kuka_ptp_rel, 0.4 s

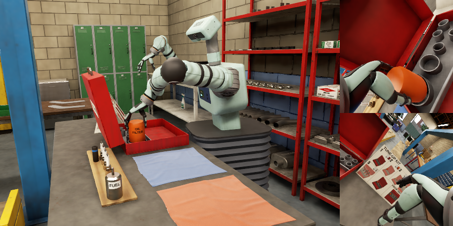R joints 4 86 55 117 -134 129 158, 349 -440 335, 0 0 -100, 100 0 0, 81, tips 13 -10 103, 18 89 104, 3 90 105. L joints 102 57 -92 127 82 -90 123, 462 99 118, 0 6 -100, -100 6 1, 68, tips 13 -1 104, 18 -85 105, 4 -80 106. Torso joints 227. Base. Camera 518 1314 448, -17 -96 -22, -98 18 -3

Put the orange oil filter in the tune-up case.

R: PTP_REL {A1 -0.04, A2 -0.05, A3 0.01, A4 -0.06, A5 -0.02, A6 -0.03, A7 -0.08}
L: PTP_REL {A1 -2.13, A2 -1.12, A3 -0.86, A4 -0.52, A5 -2.98, A6 0.31, A7 0.91}
L: GRIP(53.4)
